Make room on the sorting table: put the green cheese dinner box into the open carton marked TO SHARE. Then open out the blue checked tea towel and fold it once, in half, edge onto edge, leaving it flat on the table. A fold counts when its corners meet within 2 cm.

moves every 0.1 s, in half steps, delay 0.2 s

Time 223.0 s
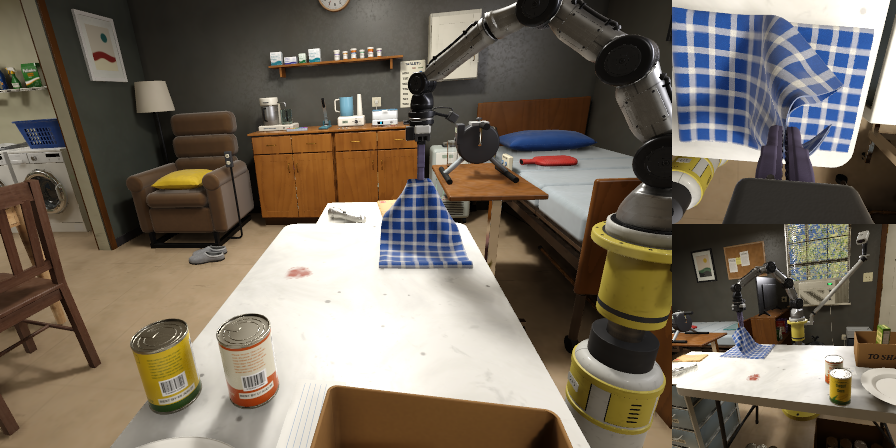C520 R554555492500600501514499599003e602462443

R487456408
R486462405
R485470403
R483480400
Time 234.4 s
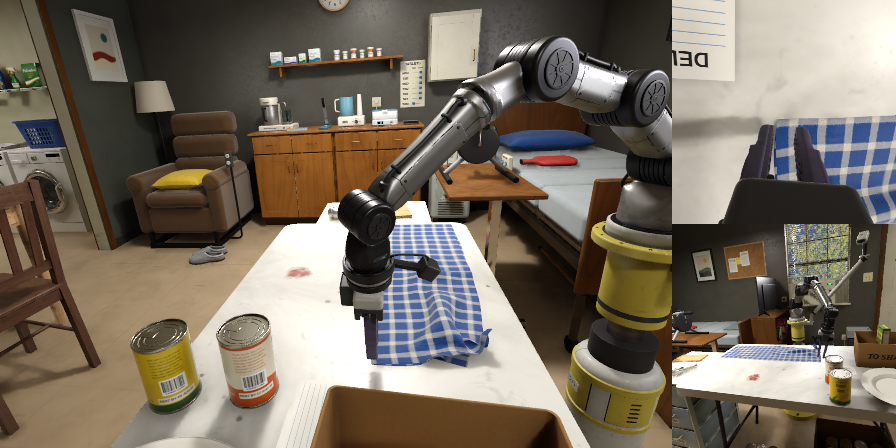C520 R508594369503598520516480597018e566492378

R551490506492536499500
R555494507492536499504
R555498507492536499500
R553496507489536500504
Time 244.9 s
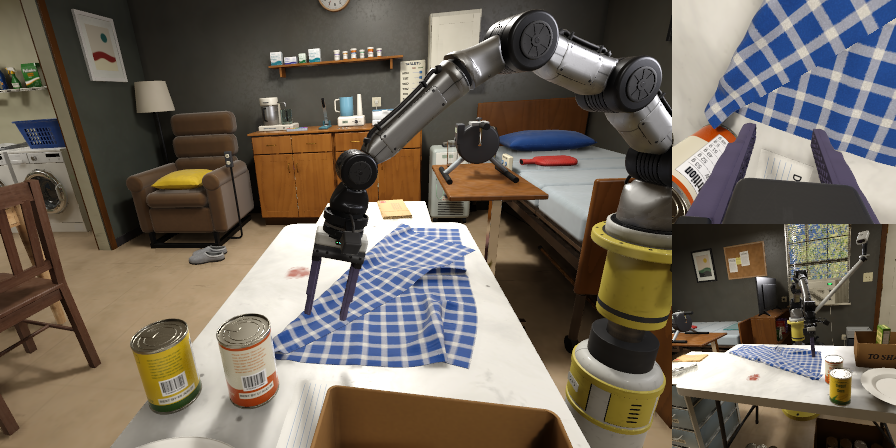C520 R494587379478597496598522502048e567484392

R600510477503490486500
R598512476503490486497
R598514476505490487500
R598512476505490487500
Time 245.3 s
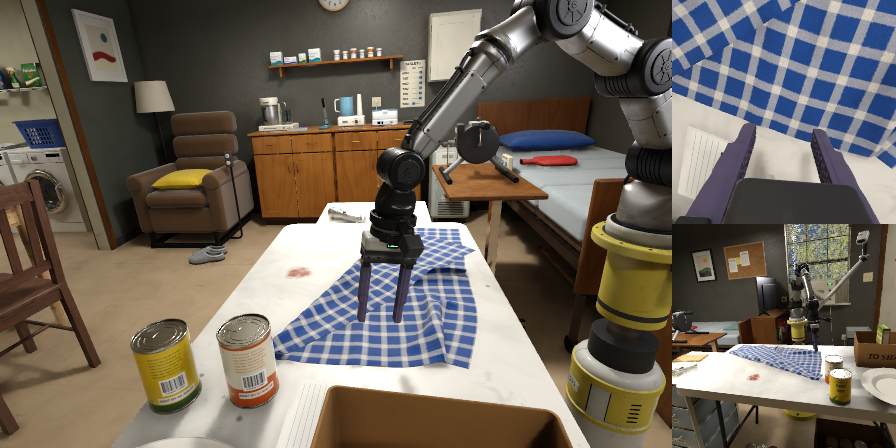C520 R516589374488599497599512510045e575477389

R594512477502490488500
R589512479502490488500
R570510483502492490500
R549506488501494492500
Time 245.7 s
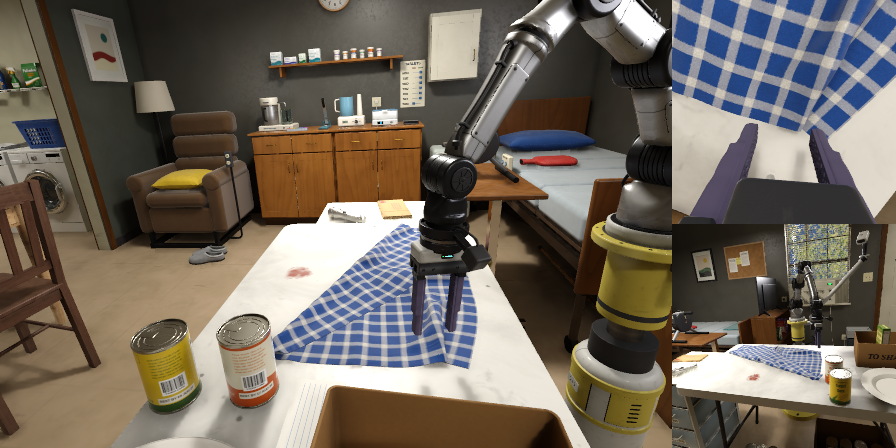C520 R537592369497600499598503518045e582472385

R525502494
hold
hold
hold
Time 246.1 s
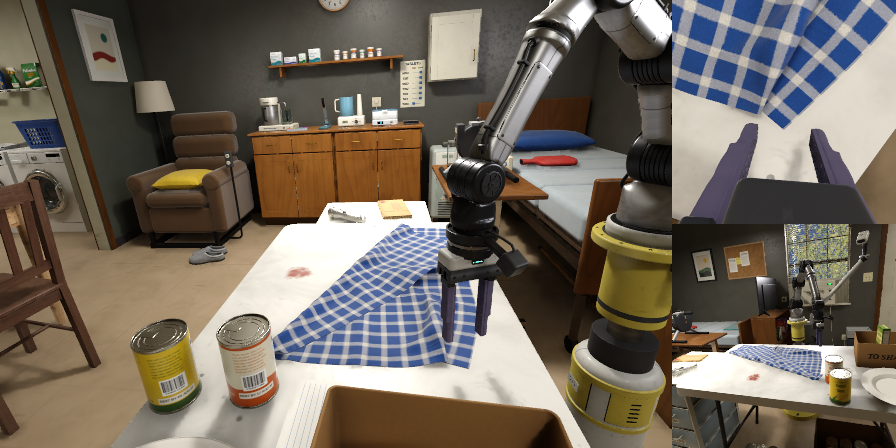C520 R543592368500600500598500520045e584471384

R499516504500500500481
R500532506500500500464
R499536508
R497534508500500500470e476516495
R500532506
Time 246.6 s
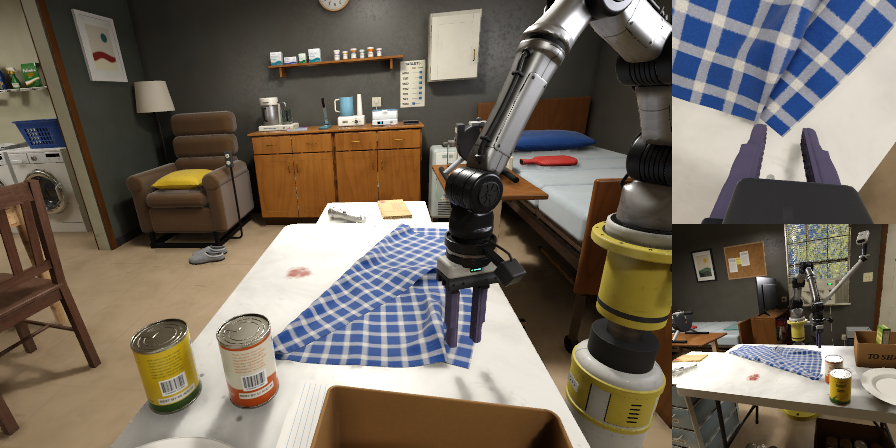C520 R543598369500600500598500520015e581474383

R500526504
R499522502
R502518501
R517510494500490500500
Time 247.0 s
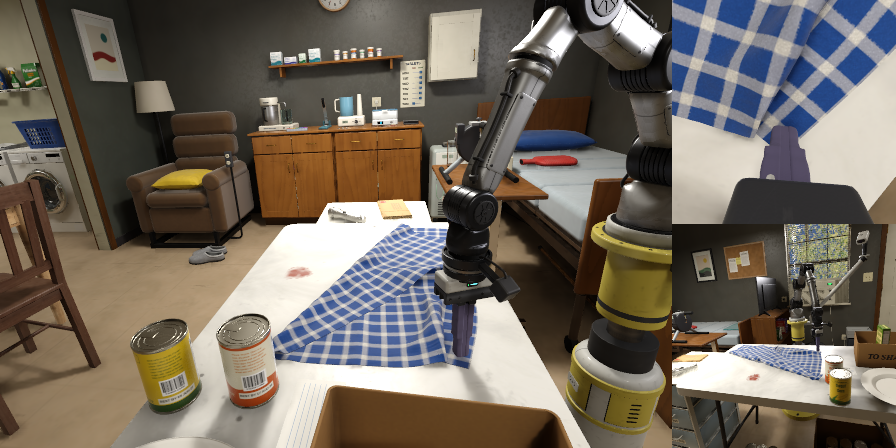C520 R543604370500600500598500520000e577478383

R533504486500480500500
R542504484500478500500
R546504485500478500500
R543504486500478500500
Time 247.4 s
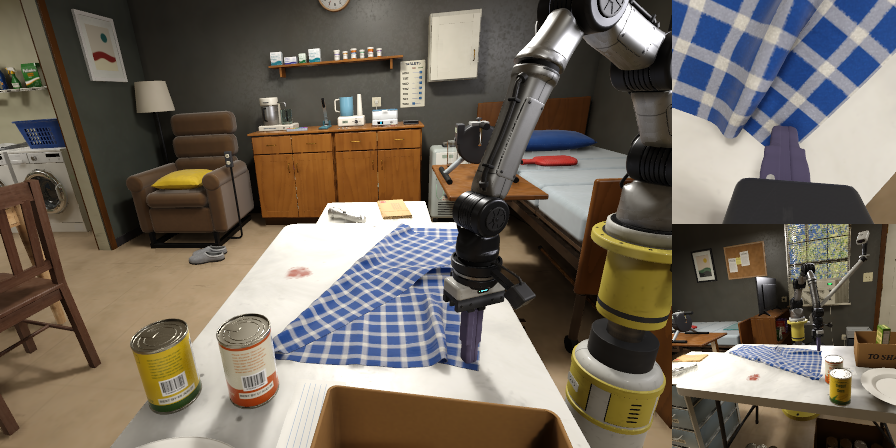C520 R548605368500600500595500531000e579477381

R540504489501480498500
R540504491501480498500
R535504492501482498500
R523504496501490498500
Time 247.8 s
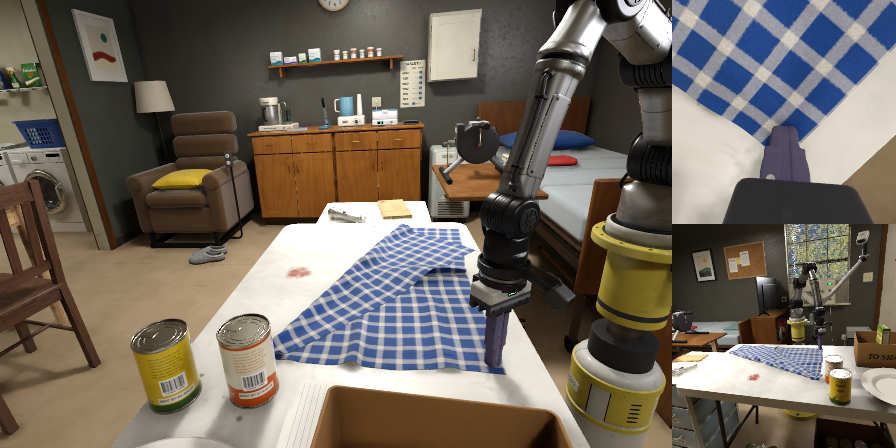C520 R556605365499600500589501545000e583475378

R511504500
hold
hold
hold
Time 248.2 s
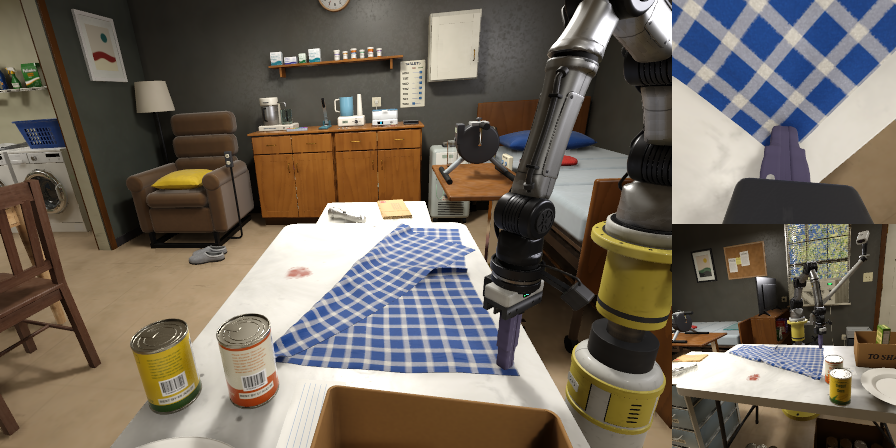C520 R559605365500600500587500549000e584475377

R503476503
R504448508500498500510
R498438529500490500507
R498446559500482500504
R496464581500476500500
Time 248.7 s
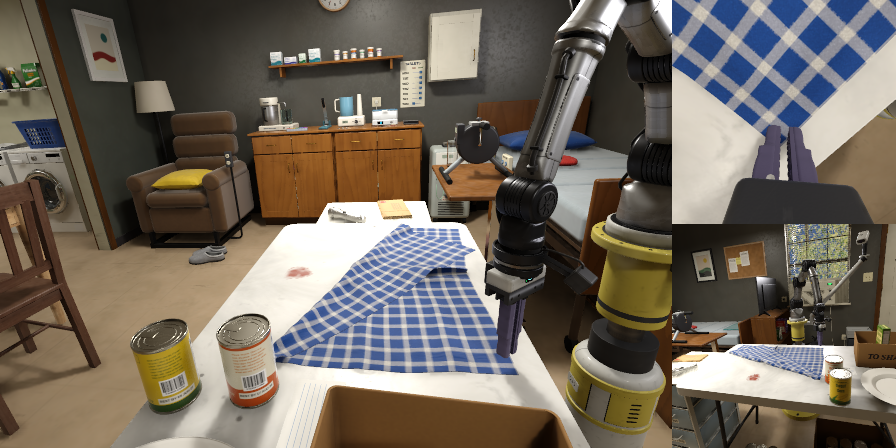C520 R559596367500600500585500552008e589468381

R495482596500470500507
R494490604501468498500
R496492605503468499506
R496492605502468501500
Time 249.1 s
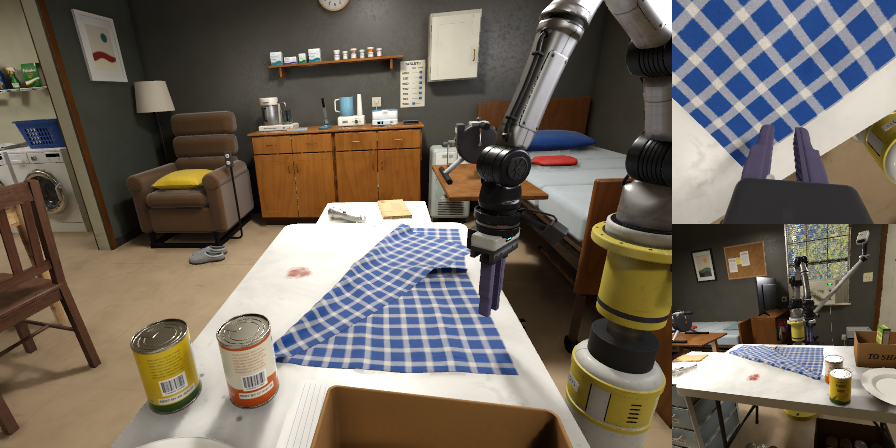C520 R558591387500600499573500568017e591463395

R496492605502468501506
R496492605502468501500
R496494605502468501506
R498496604500468500500
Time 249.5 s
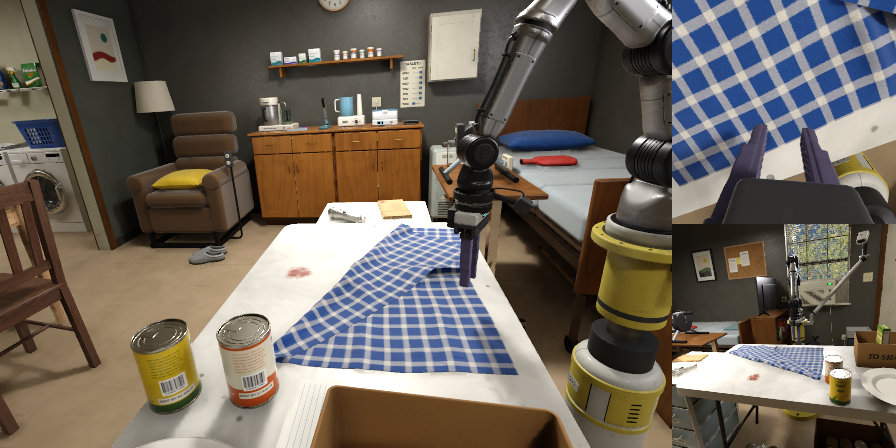C520 R557589410500600500555500584029e592462408

R500498604501468498506
R502500605502468501500
R506502605502468501505
R506504605502468501500
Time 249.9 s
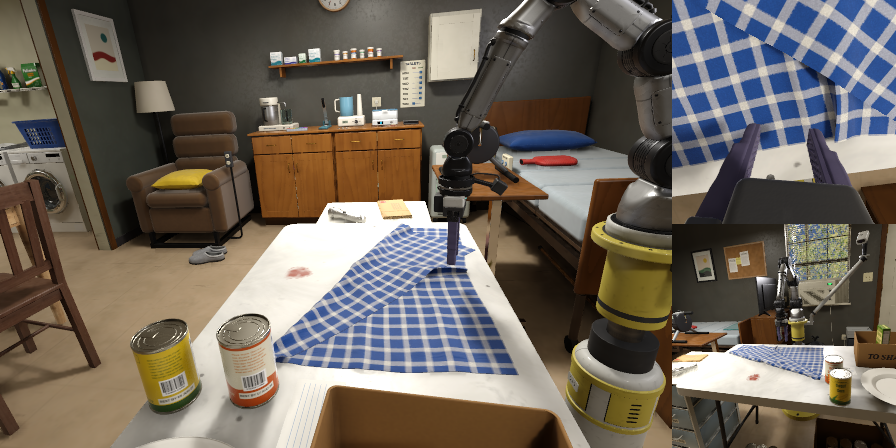C520 R557588433500600499534501594041e593463422

R508506605503466499505
R513508605503466499500
R513510603502466501505
R516512602502466501500
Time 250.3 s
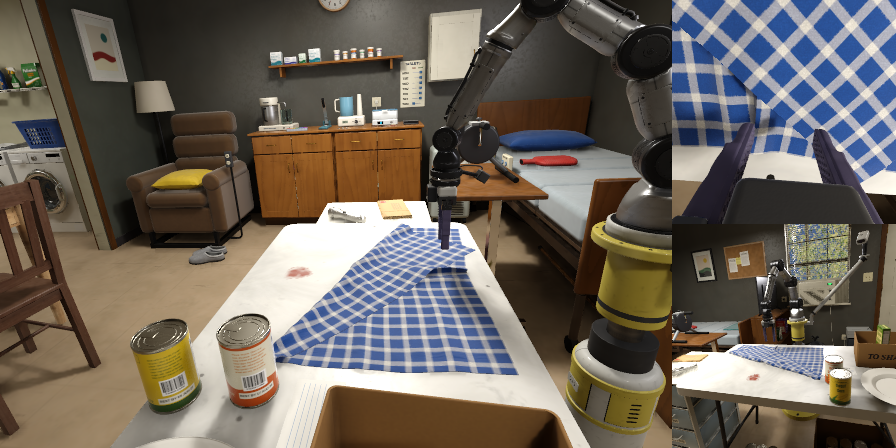C520 R559589456500600499510501600051e594466435

R518514601502466501505
R520514601502466501500
R520514601501466498505
R518514602501466498500
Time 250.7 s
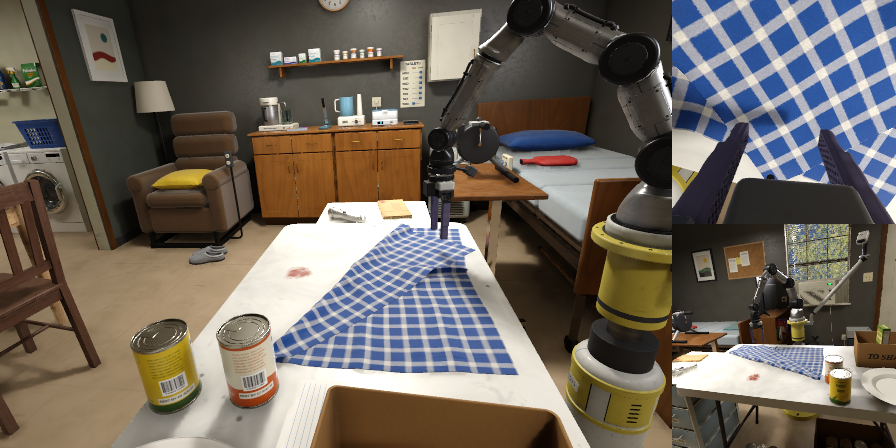C520 R563592478500600499484500599061e596471448

R519516599502468501504
R519518588502470501500
R515522574502474501500
R509532546
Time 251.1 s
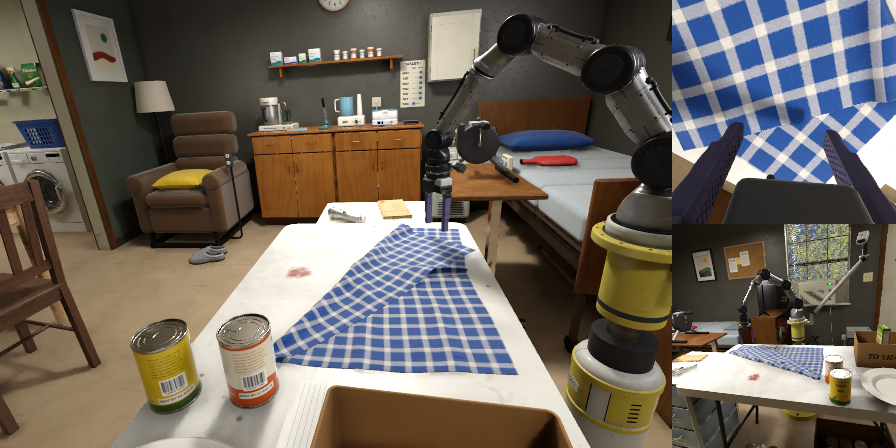C520 R567596499500600499461501592070e598479461

R502540518500496500500
R499536504
R500526504
R500514517502498501500
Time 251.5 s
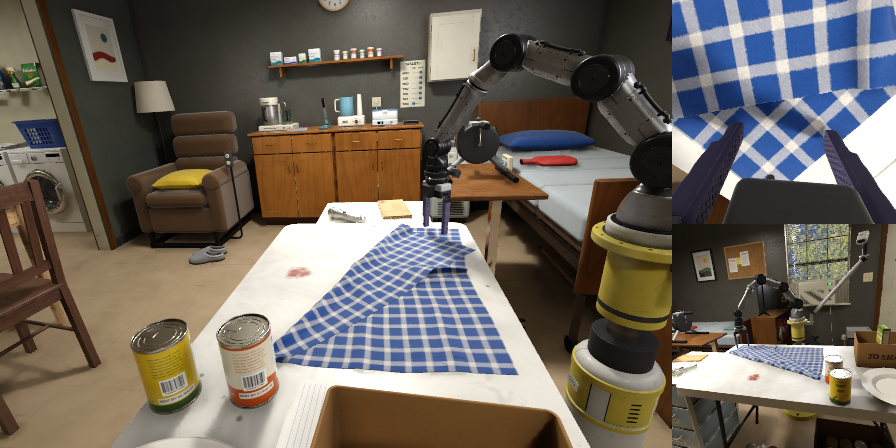C520 R568603505500600499455501589070e597486467

R500506534502494501500
R499502542500494500500
R499502542500494500500
R500504540500494500500
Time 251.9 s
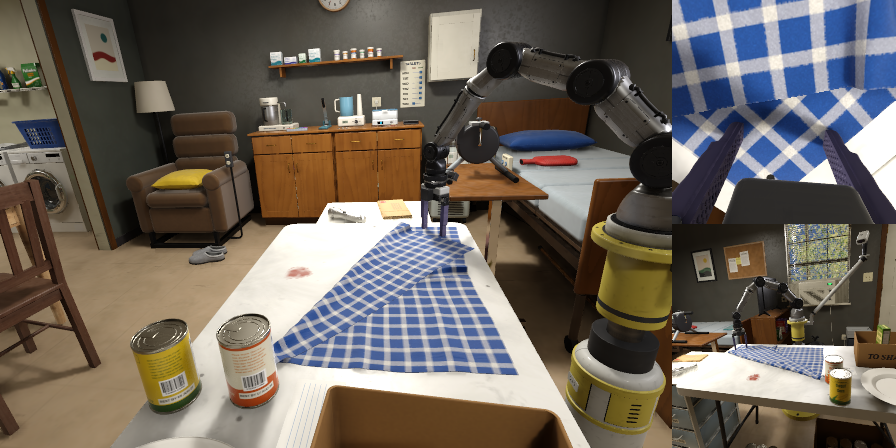C520 R568605512500600500452500588070e597489470

R501502537501496498500
R500502523501498498500
hold
hold
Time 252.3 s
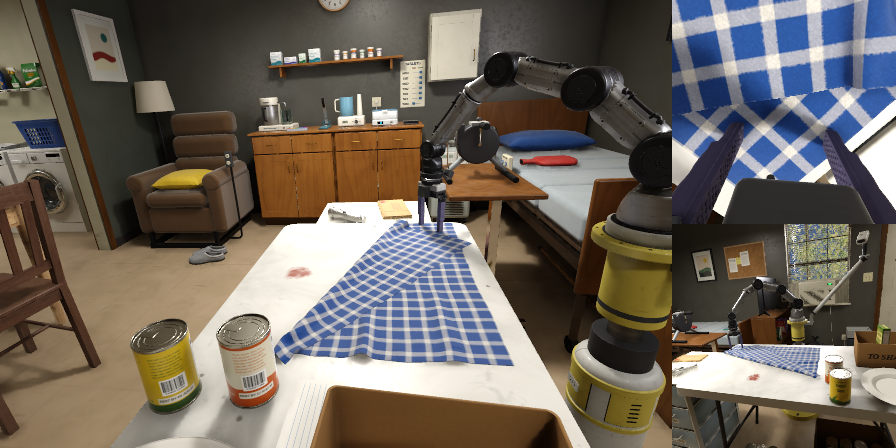C520 R568605519500600500449500586070e597493473

hold
R501478496
R505454491500502500497
R510450478500510500500
R517462459498520499500
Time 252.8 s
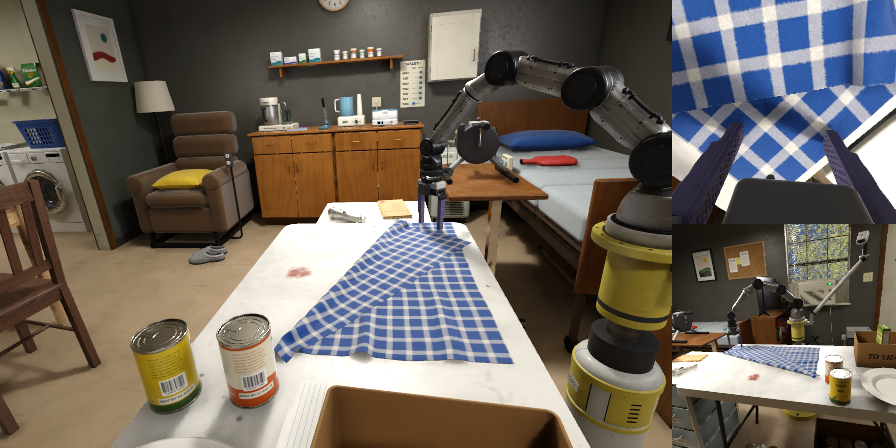C520 R568600518500600501450500586067e598489472

R523478444500528500500
R529492434500534500496
R532498431500536500500
R532496431500536500497
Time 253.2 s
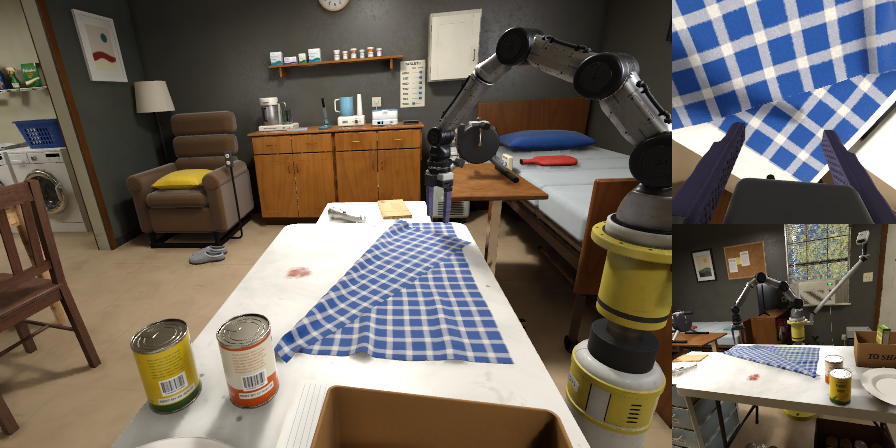C520 R573595507500600501468500595063e602479464

R532496431498534499500
R532498431498534499500
R526498441500530500500
R520498456500522500500
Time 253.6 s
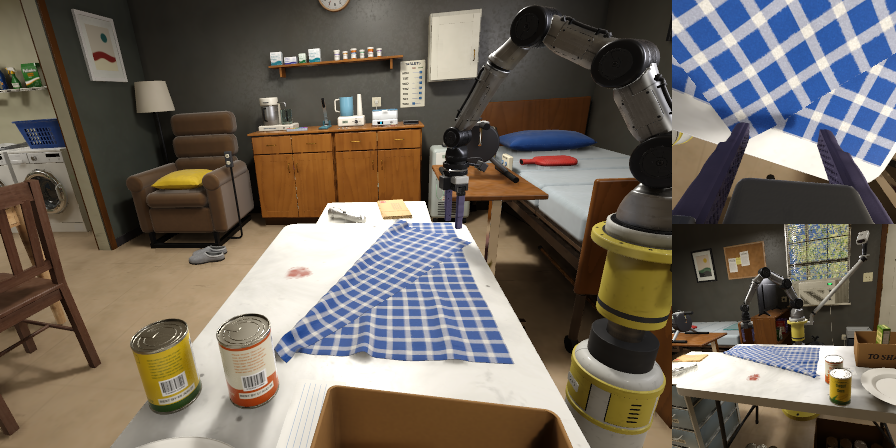C520 R580594492500600500494500600060e605472457

R511500476498512499500
R503500492498504499497
R501500498498500499497
hold
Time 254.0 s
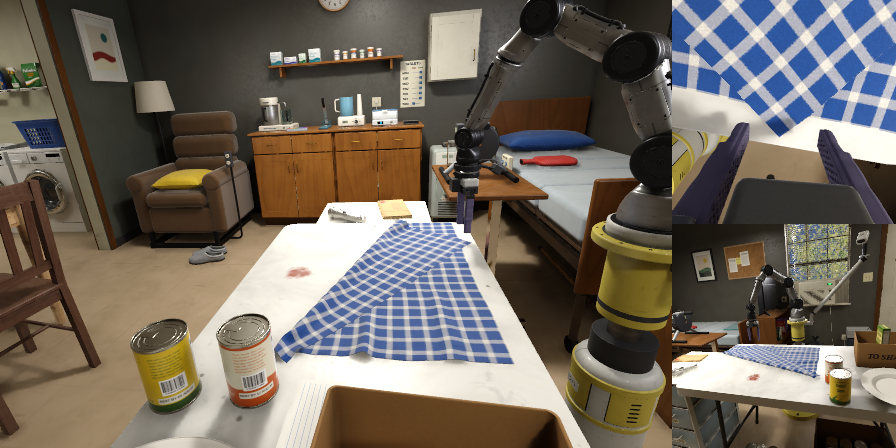C520 R583594486500600500505500600057e606470454

hold
hold
R505520498500506500503
R508540495500512500500
R507544494500510500500
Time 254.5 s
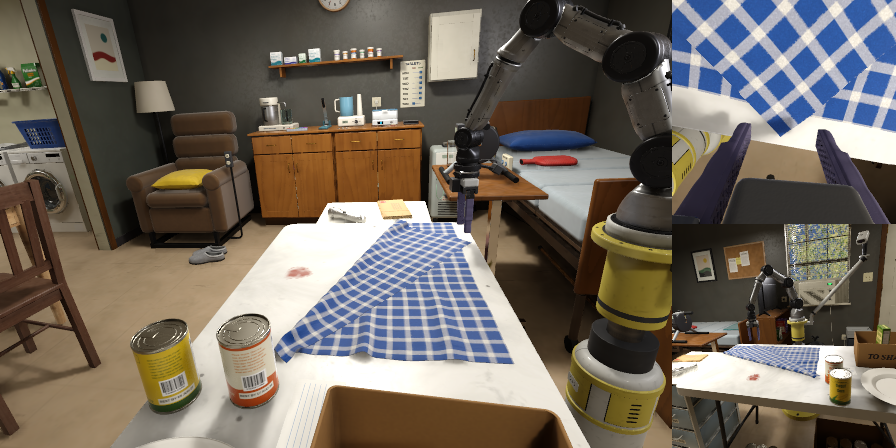C520 R583595486500600500506500600057e606471455

R503536499502506501500e486520520
R501528498
R500520500
R500510500
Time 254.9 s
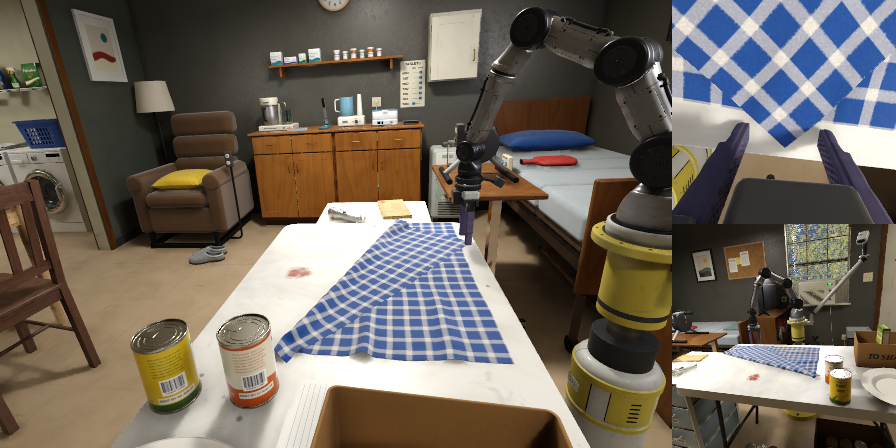C520 R584603485500600500511500599060e603475459

hold
R500500500
R500500500500500500479
hold
hold
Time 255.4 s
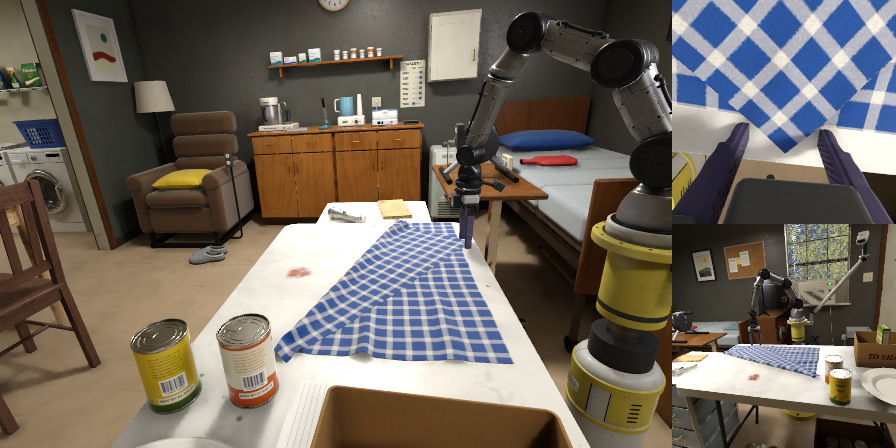C520 R584605485500600500511500599060e603476459

hold
R500500500500500500490
R500500500500500500490
R500500500500500500493
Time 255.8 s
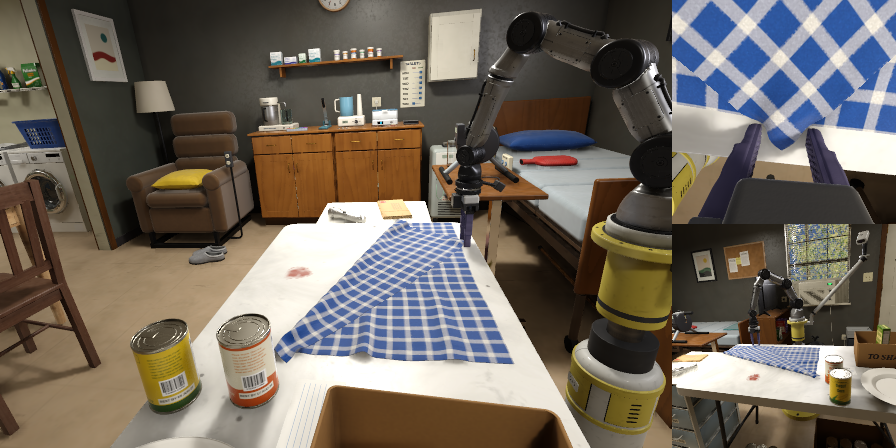C520 R584605485500600500511500599032e603476459

hold
hold
hold
R500500500500500500490
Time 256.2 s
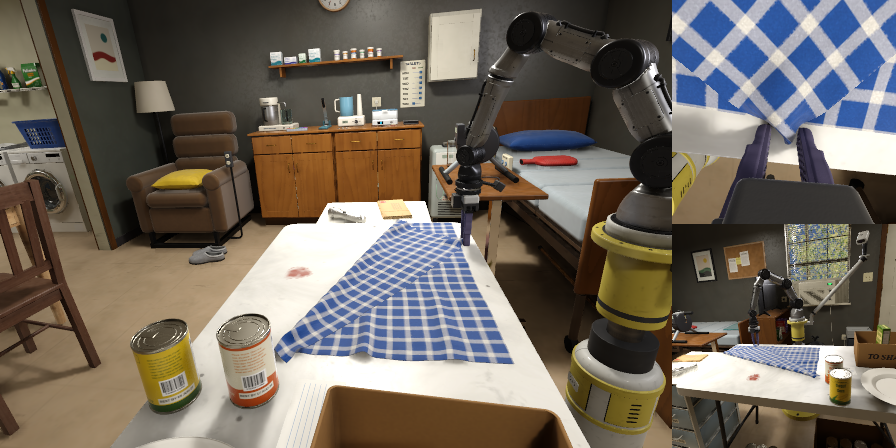C520 R584605485500600500511500599022e603476459

R500498500
R500496500500500500496
R500496500
hold
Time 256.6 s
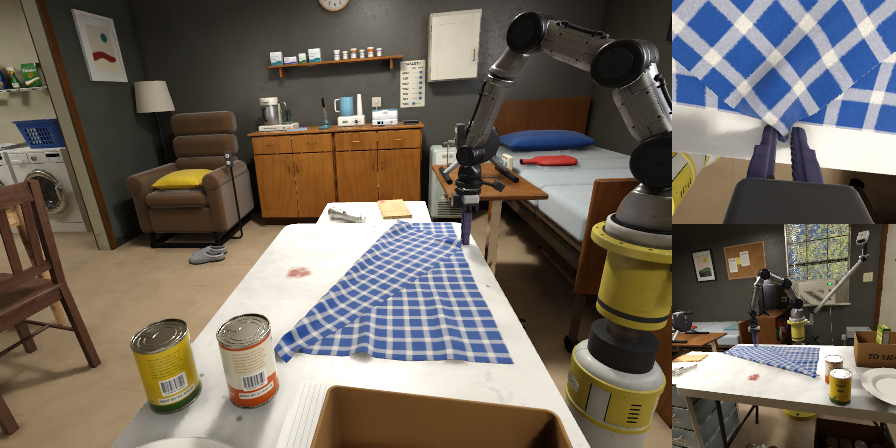C520 R584605485500600500511500599006e603476459

hold
R500500500500500500495
hold
hold
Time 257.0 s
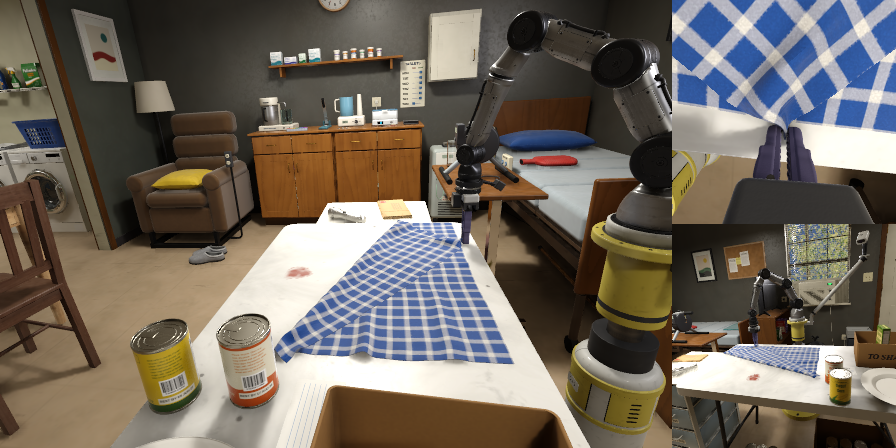C520 R584604485500600500511500599002e603476459

hold
R498490499
R496474500
R493464502
R493464502
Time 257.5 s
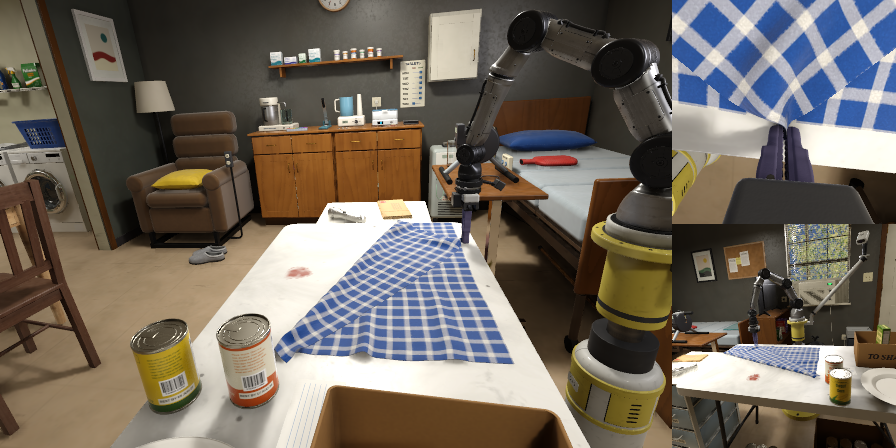C520 R584603485500600500511500599002e604474458

R496474500
R498488499
hold
hold
